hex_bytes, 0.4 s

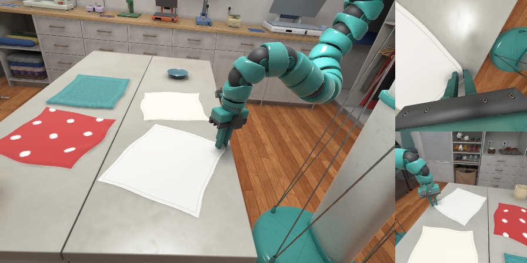R 116 423 593, -9 99 -7, 81 11 57, 14. Camera 1317, 5 54 84, 100 -10 0

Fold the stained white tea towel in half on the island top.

7FB806802800800800FB3
